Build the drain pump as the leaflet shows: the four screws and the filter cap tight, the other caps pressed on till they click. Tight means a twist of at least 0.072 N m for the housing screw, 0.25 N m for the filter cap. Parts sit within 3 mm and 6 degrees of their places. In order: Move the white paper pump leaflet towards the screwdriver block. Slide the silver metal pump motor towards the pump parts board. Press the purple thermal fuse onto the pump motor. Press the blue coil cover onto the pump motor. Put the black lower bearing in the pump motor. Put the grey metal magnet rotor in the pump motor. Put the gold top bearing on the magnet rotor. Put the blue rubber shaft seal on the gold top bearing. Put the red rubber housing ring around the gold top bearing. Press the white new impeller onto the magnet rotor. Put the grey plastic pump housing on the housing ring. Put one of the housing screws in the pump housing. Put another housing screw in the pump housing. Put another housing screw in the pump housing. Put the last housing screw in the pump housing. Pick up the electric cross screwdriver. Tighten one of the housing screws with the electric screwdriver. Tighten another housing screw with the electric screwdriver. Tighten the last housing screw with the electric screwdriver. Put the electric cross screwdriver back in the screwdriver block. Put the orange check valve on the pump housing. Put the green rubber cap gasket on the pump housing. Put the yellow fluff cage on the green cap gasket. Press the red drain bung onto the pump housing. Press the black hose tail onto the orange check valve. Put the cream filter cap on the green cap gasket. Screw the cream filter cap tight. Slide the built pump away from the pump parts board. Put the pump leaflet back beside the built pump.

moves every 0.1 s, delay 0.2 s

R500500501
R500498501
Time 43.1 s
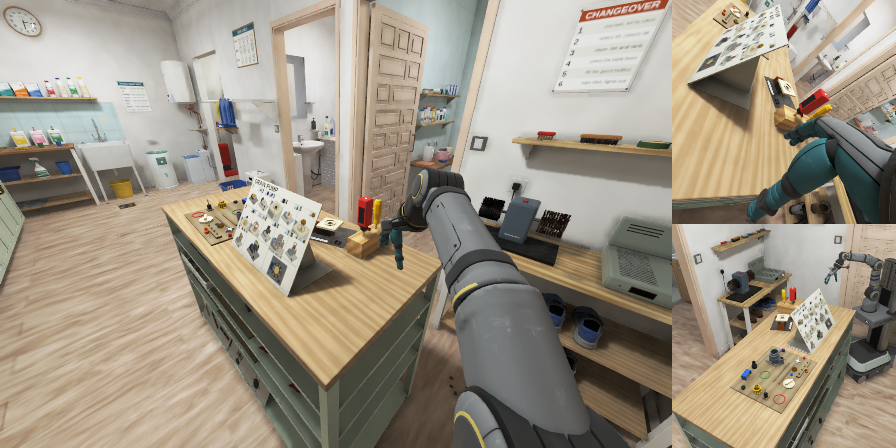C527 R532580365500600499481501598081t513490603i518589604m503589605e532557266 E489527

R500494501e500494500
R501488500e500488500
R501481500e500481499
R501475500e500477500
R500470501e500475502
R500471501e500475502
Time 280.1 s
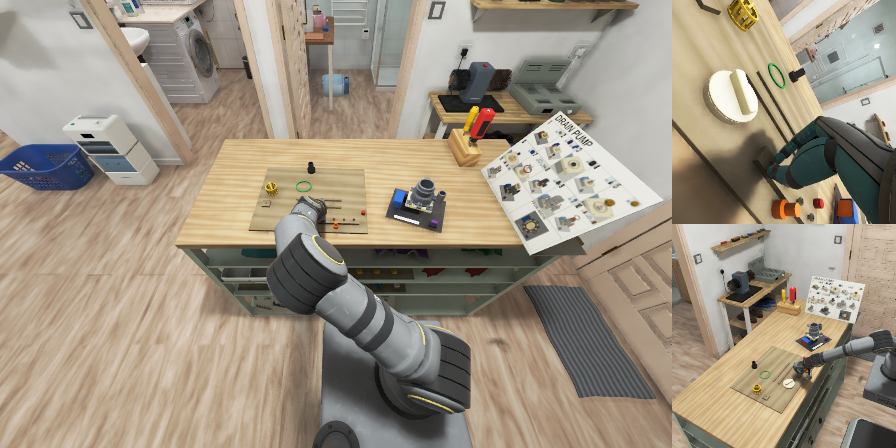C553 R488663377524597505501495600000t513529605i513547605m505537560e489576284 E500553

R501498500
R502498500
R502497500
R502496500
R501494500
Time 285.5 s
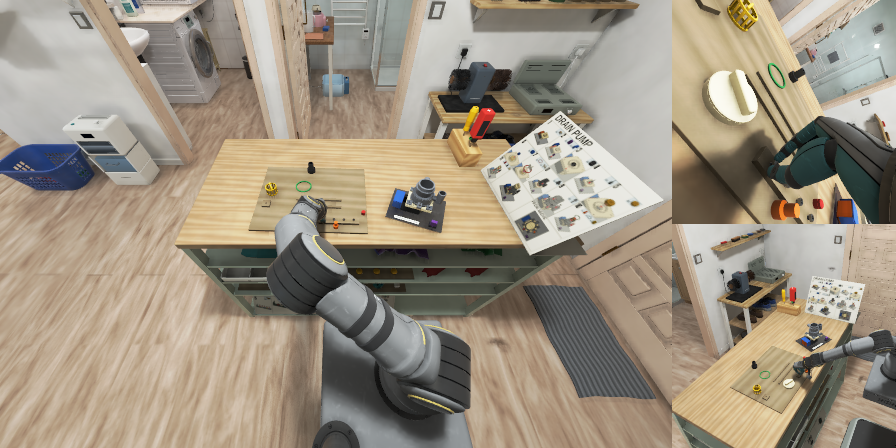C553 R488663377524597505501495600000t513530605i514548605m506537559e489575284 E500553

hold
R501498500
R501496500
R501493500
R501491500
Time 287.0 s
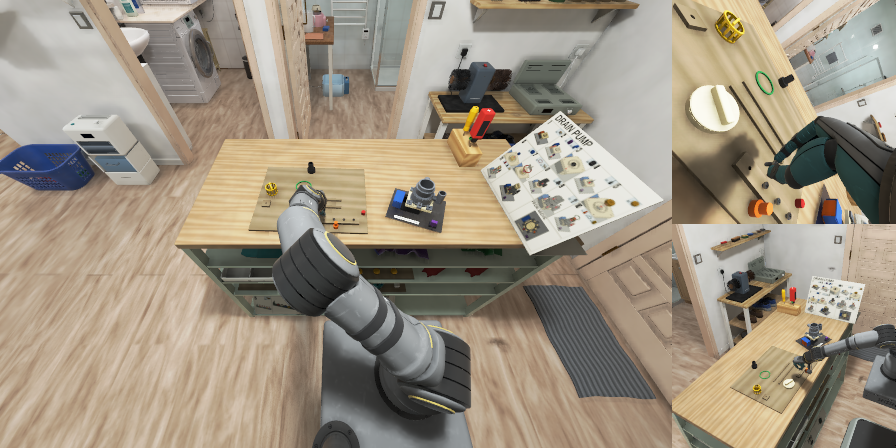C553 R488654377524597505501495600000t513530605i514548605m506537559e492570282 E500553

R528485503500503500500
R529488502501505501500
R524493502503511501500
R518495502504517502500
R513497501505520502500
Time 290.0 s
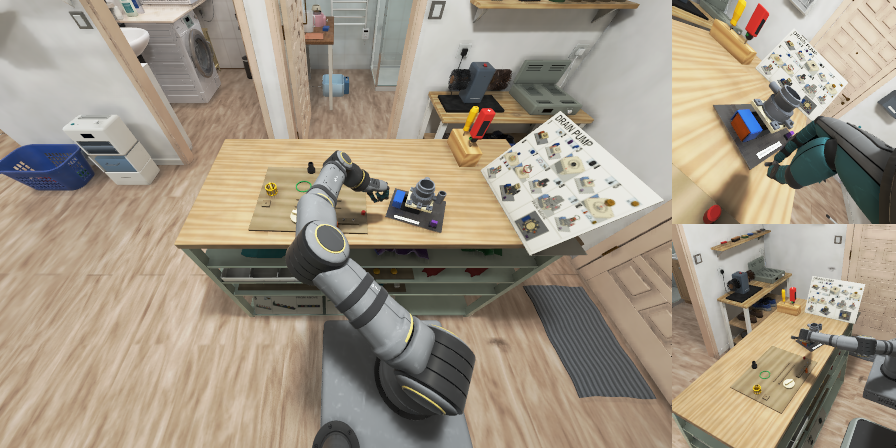C553 R534645382516598511599484497000t513530605i514548605m506537559e491588299 E500553

R517499502504519502500
R516499502504519502500
R515499501505519502500
R514499501505519503500
R513499501504519503500
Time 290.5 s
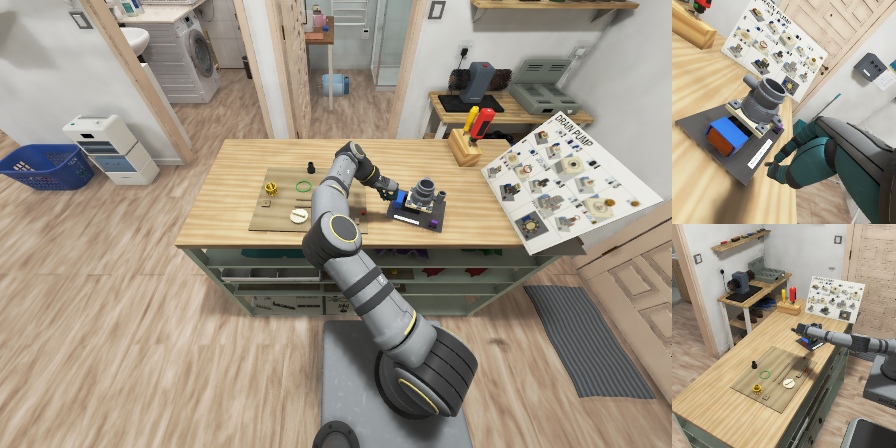C553 R541645383516598513595489471000t513530605i514548605m506537559e496591306 E500553

R512500501504519503500
R511500501504519503500
R511500501505519503500
R511500501505521503500
R512500501505521502500
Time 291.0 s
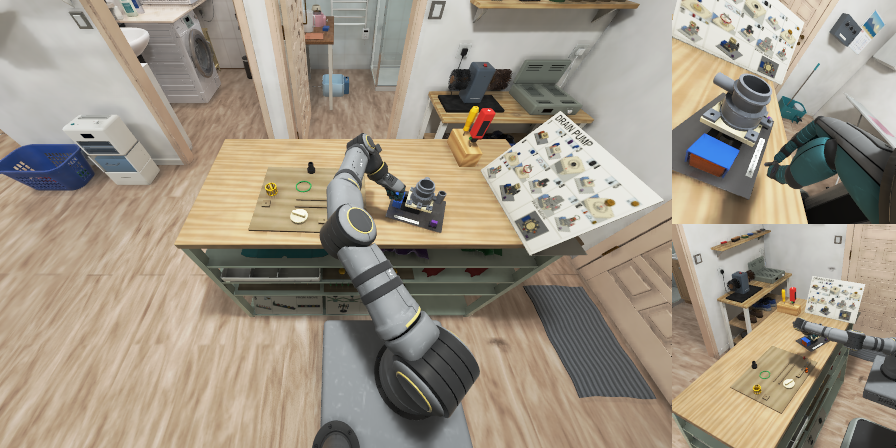C553 R546645383516598515581496441000t513530605i514548605m506537559e504594313 E500553

R520501502503515502500
R527503502
R529508502
R525511501
R515509501
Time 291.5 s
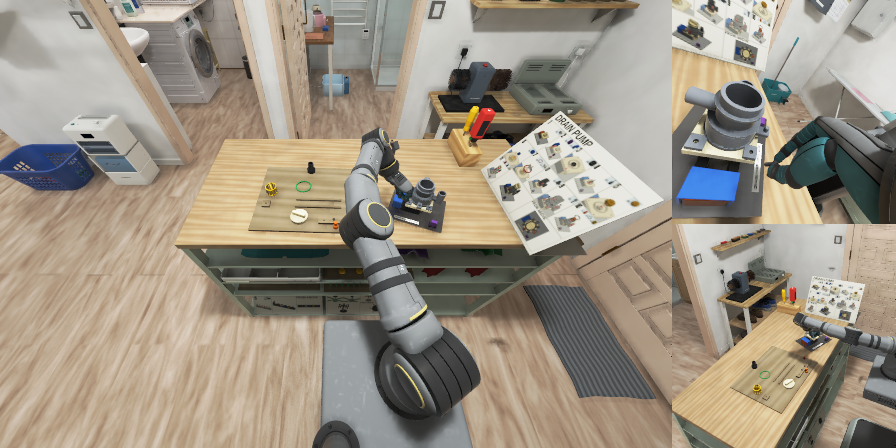C553 R553645384517597516565502424000t513530605i514548605m506537559e513596319 E500553

hold
R502501500
hold
hold
R502500502
R503501504
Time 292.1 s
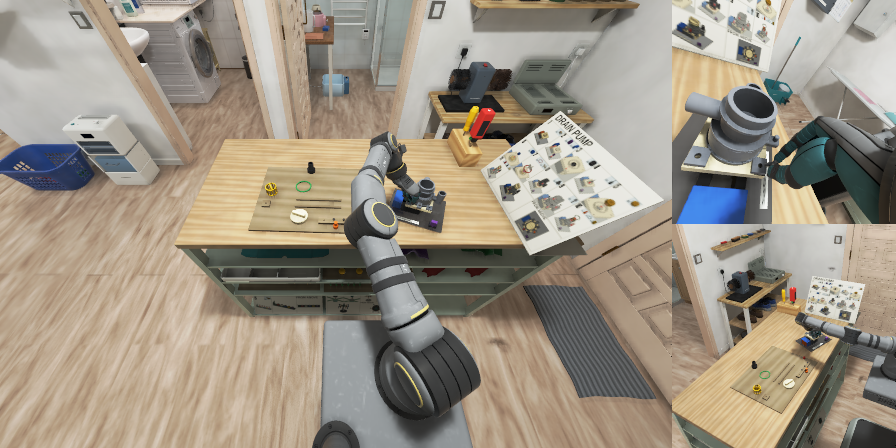C553 R559649385516597516565502424000t513530605i514548605m506537559e516597320 E500553

R503502505
hold
R501501501
R499501499
R498502499
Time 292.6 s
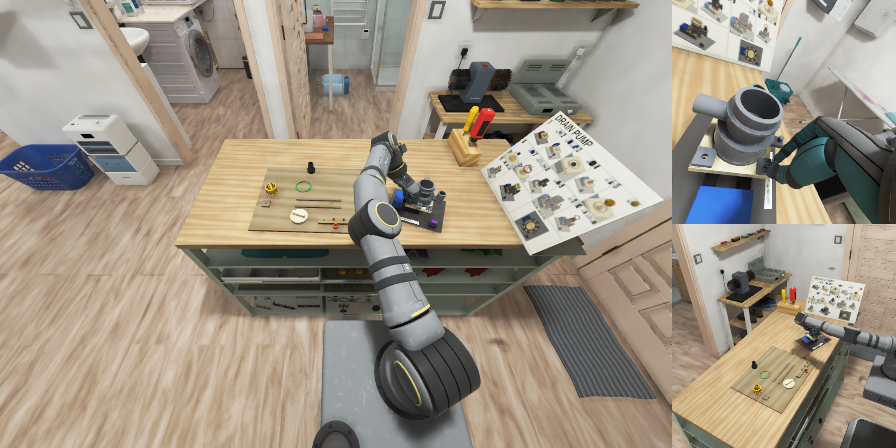C553 R560649386517597516565502424000t513530605i514548605m506537559e518599321 E500553

R498502499
R501501500496500505500
R503500502492499510500
R505499504489499513500
R505499503490498512500e565529512
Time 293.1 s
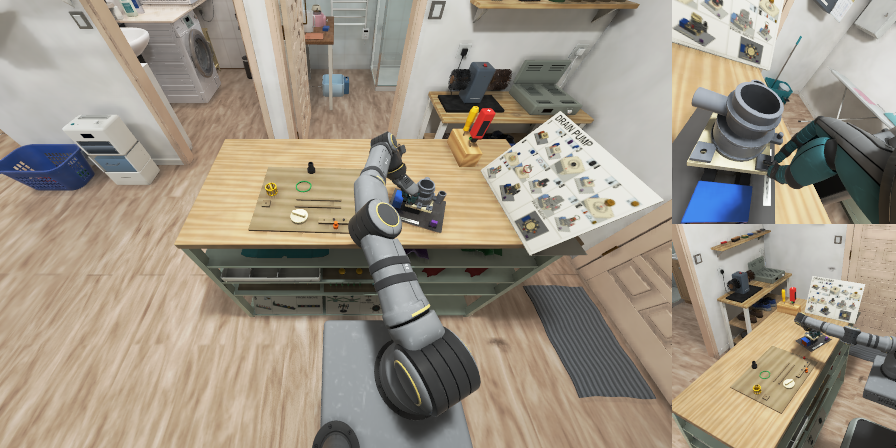C553 R559650386514598514565502424000t513530605i514548605m506537559e518599321 E500553

R505499500494499508500e549523507
R505499498e523509502
Re503499501
hold
hold
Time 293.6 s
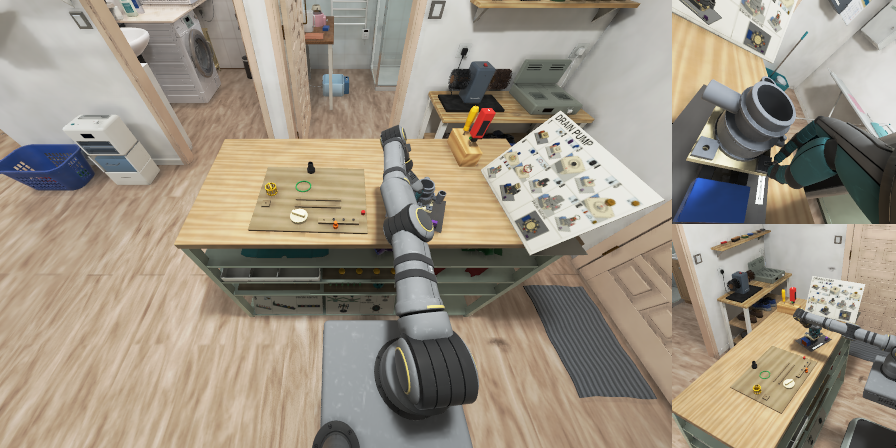C553 R560649386501600504566502425000t513530605i514548605m506537559e538607325 E500553

hold
hold
hold
R500500500
R500500501501500499500
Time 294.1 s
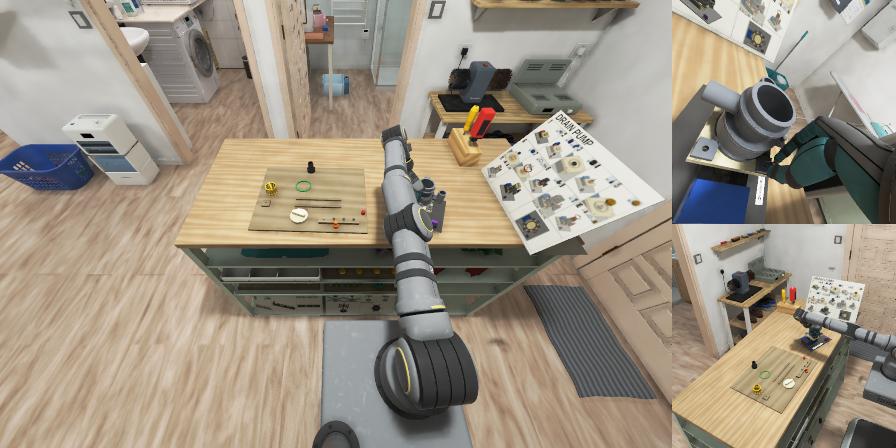C553 R560649386501600504566502425000t513530605i514548605m506537559e538606325 E500553

R501500501
R501500501502500498500
R502501501502500498500
R502500501502500498500
R503500502501500498500
